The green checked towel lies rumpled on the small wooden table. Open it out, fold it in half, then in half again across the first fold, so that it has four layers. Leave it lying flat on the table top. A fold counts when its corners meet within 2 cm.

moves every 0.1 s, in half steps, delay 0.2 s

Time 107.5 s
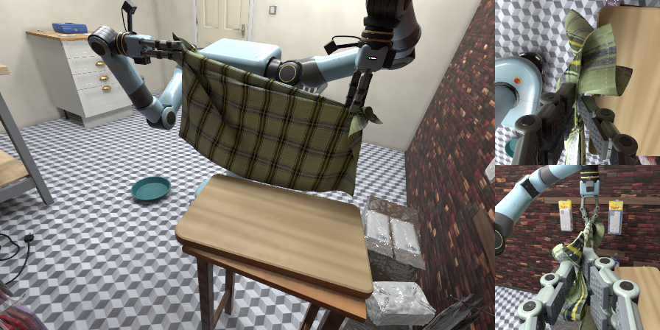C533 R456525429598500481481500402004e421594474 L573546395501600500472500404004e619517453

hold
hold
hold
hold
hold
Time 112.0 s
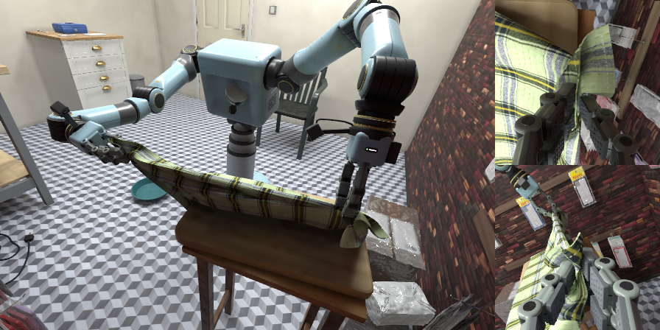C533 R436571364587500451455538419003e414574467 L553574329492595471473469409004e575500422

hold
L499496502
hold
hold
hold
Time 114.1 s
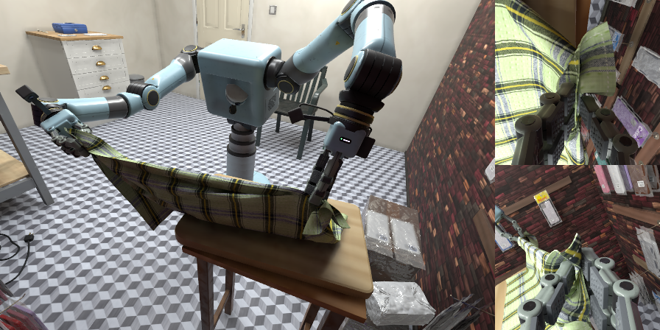C533 R417563357573500432437538432003e408570468 L536572335472593475472467410004e573497423

R473488491500512500500 L478496510
R490494498 L492498503
hold
hold
hold
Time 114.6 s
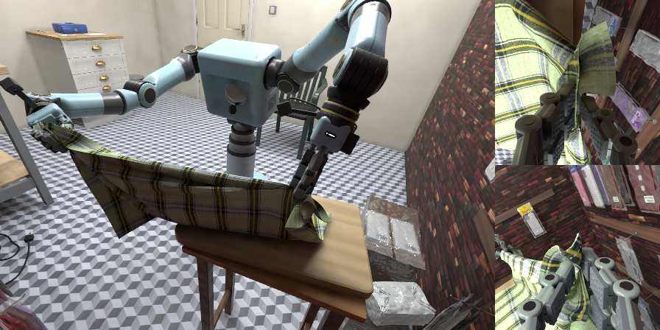C533 R411560355568500426432538437003e406570469 L531571336468591474473465411004e573495424

hold
hold
hold
hold
hold
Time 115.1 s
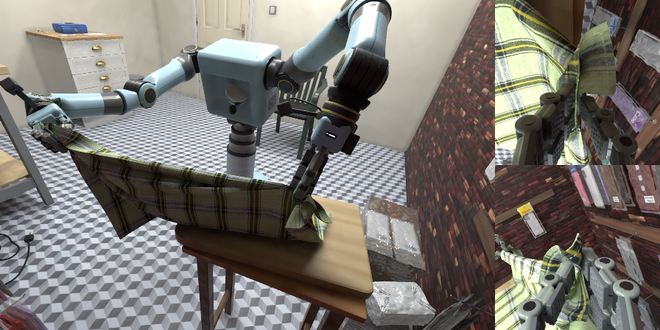C533 R411560355568500426432538437003e406570469 L531571337468591473473465411004e573495424

hold
hold
hold
hold
hold
hold
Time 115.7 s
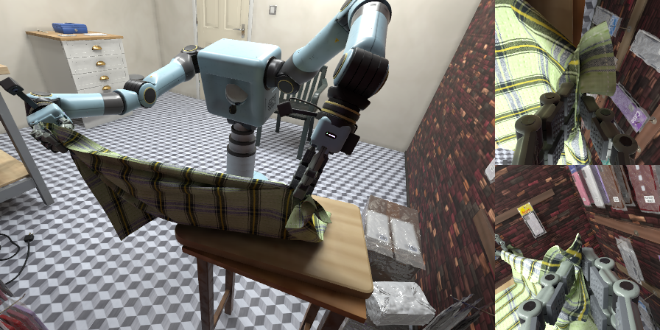C533 R411560355568500426432538437003e406570469 L531571337468591474473465411004e573495424

R501500503498500504500 L501500503
R508512508491500511500 L507512505498500499500
R515526515481500520500 L513526505497498497500
R519534517477500523500 L517534507496496494500
R519534517477498525500 L516534509496496494500
R519534517477498525500 L516530509498498495500
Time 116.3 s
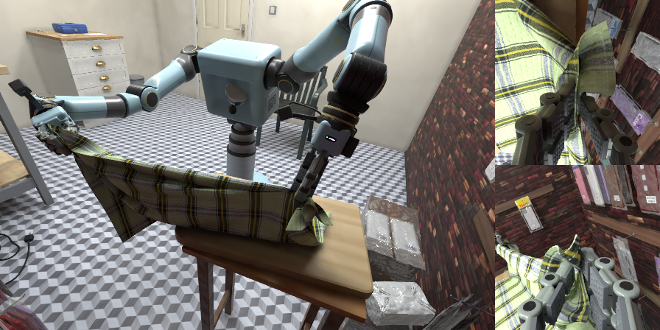C533 R414565357568500426428521434003e408579471 L534576337471591472473464411004e576497424

R519534517477500525500 L517532507498498495500
R519534517477500525500 L517534507498496495500
R521532517477498525500 L517532507495496496500
R518534519477498525500 L517532507495498496500
R517532516479500524500 L516530509498498495500
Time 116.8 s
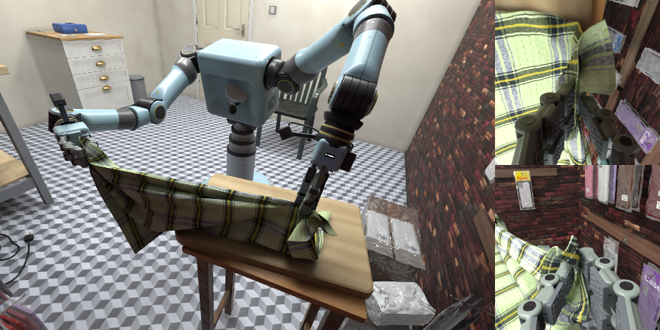C533 R418574361568500426427492432003e413590475 L537585339476592469474463411004e580500424

R511520511487500514500 L508518506
hold
hold
L502498501
R500498500499500502500
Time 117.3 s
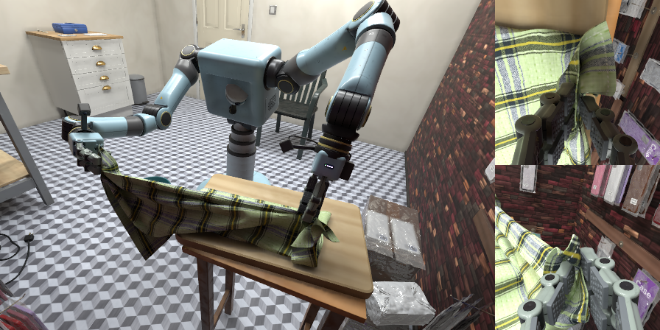C533 R421580364568500427429474434003e415595477 L540590340478592467474462411004e582501424

hold
hold
hold
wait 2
R515506515489500511500 L518512514499496493500
R534514527479500519500 L536526528496494488500
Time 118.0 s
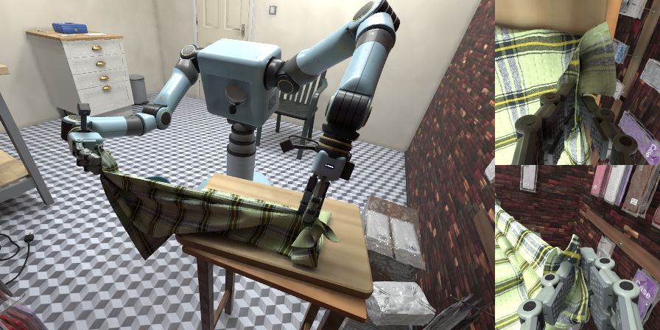C533 R421579363568501427429474434003e415595477 L540590340478592468474463411004e582501424

R541520530477500523500 L543534533495494487500
R540518530477498523500 L540536530496496490500
R533520525478498521500 L536542524497498492500
R530520517481498520500 L531542519500498496500
R518512510 L519526512
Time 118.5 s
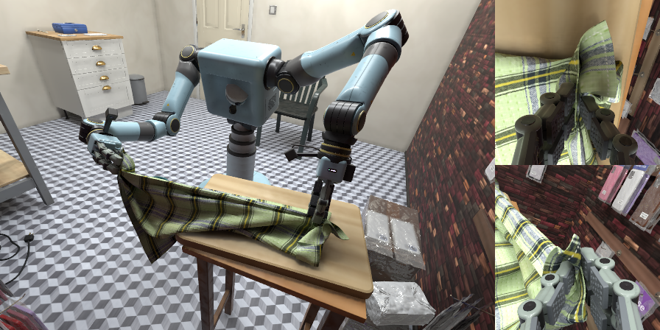C533 R431585370568500427437448442003e424606483 L550599347489592464474462411004e595509427

R507502505496500505500 L507508503
R499500502
R499500502500500500500
hold
hold
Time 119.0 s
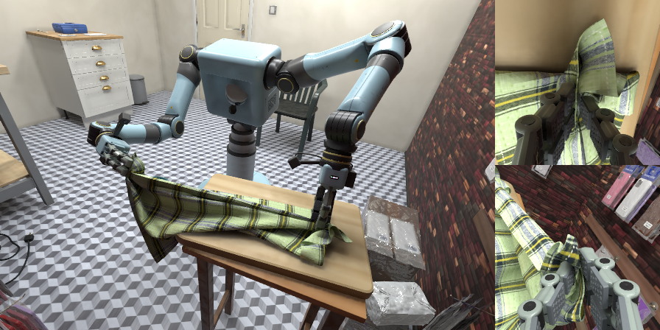C533 R433586372568500427440442444003e426608484 L552603349490593464474463411004e597512428

hold
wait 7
R507498499 L499502502500500500513
R519496497 L499504502500500500531
R523496497 L502504501
R523496497 L502500501500500500525
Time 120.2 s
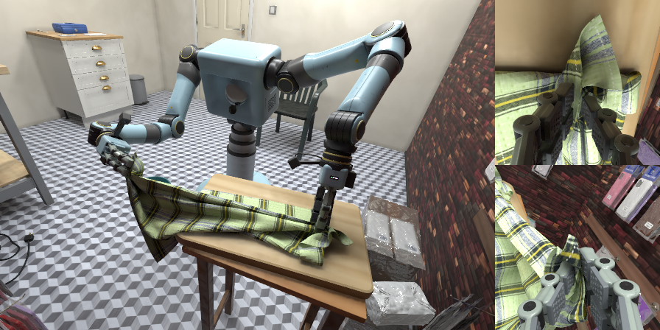C533 R435586371568500427440442444003e427608483 L552603349490593464474463411019e597512427

R520496498 L504482506
R517494496 L506460511
R514494497 L511442515
R512496498 L513434516500500500504
R512496498500498500500 L513430516
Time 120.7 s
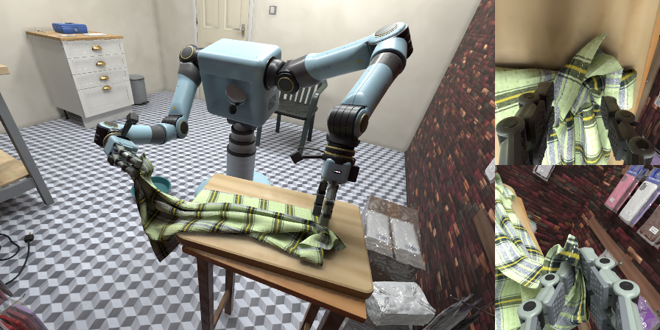C533 R441585370568500427440442444003e431608482 L554594351490593464474463411045e602513432

R510496498500496500500 L513434516
L508460512
R502498501 L502488505
hold
hold
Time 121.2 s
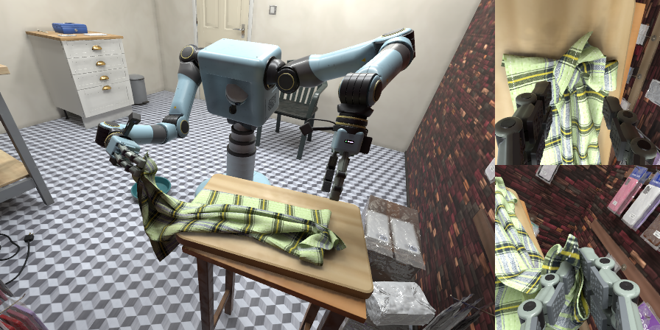C533 R442585369569500428441442443003e432607482 L556584354490593464474463411048e609515437

hold
L500498500
hold
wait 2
L513512479509522493495
L524526458519542486490
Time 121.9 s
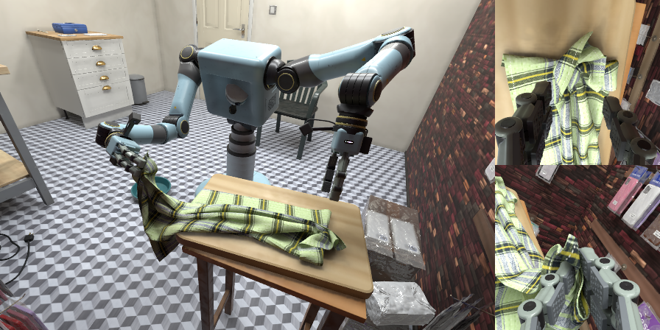C533 R442585369569500428441442443003e432607482 L556584353490593464474463411048e608514437

L527530446520550484500
L527528446520550484495
L529526447520550483500
L526528448520550484496
L525536452519546486500
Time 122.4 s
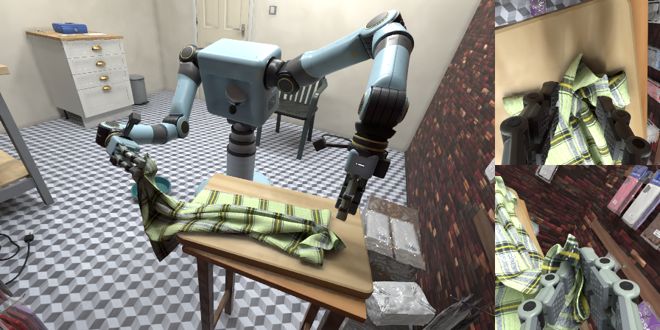C533 R442585369569500428441442443003e432607482 L563591342492598485438483424033e584507421

L522546457514540487500
L512554472508526490500
L505552489
L503532497498502499500
hold
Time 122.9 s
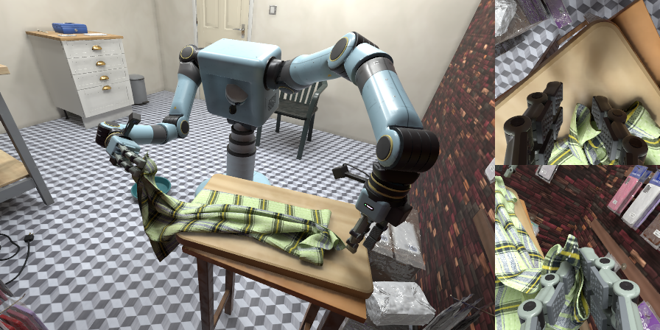C533 R442585369569500428441442443003e432607482 L567603331500600501415500448028e566523407

hold
hold
L498510510500500500496
L495520522
L490516528
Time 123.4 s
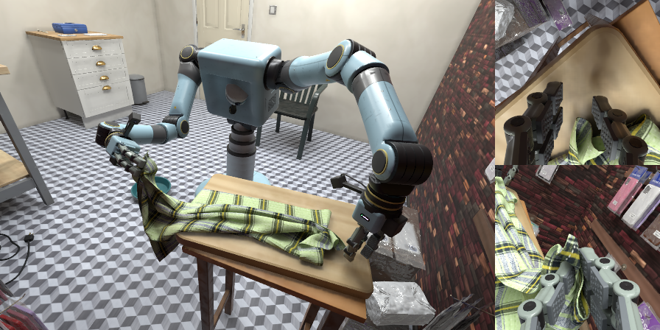C533 R442585369569500428441442443003e432607482 L567607332500600500414500448028e567523407

L487506531
L482502532
L483500530
L490500520
hold
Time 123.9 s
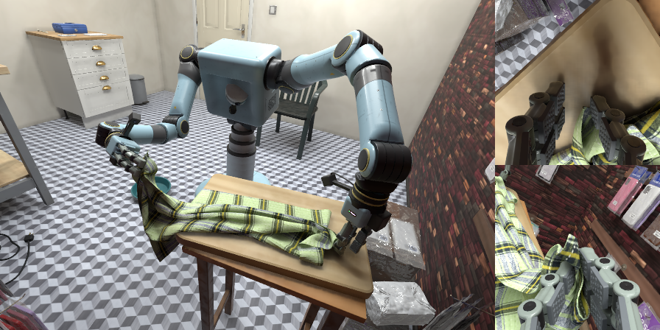C533 R442585369570500428441442443003e432607482 L564609339500600500414500448024e572516411

hold
L500498500500500500475
hold
hold
hold
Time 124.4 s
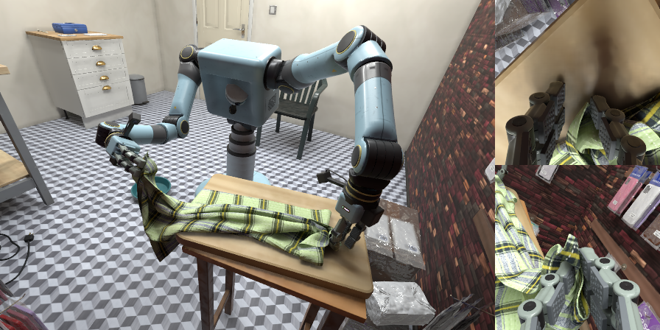C533 R442585369569500428441442443003e432607482 L563609340500600500414500448011e572516411

hold
hold
hold
hold
hold
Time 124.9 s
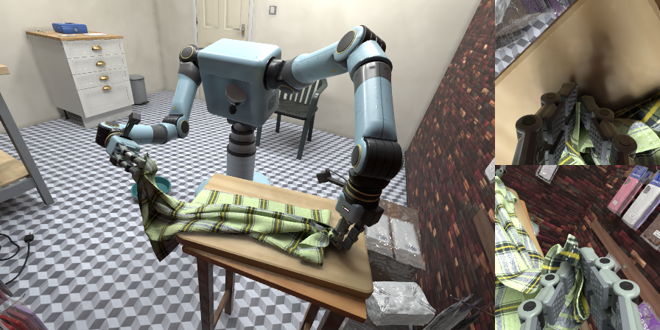C533 R442585369569500428441442443003e432607482 L563609340500600500414500448002e572516411

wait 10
R498490499504498495500 L504478500495486507500
R498482499511498489500 L508456497491474511500
R498476499512498488500 L510444496487470514500
R497478497512500488500 L510446496487470514500
R497476497512500488500 L510446496488470512500
R499474497512498488500 L511442494486470512500
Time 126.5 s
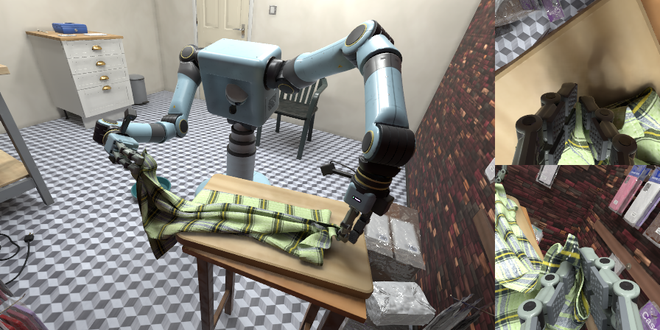C533 R442581369570500429437453438003e430605480 L565599339491599490428487432002e582511417

R499468497514498488500 L512436492486470512500
R499464497514496487500 L515432491486470512500
R500458496514496487500 L516426492485470509500
R500452496514494487500 L519418491485470509500
R502446496514494487500 L519410491486472507500
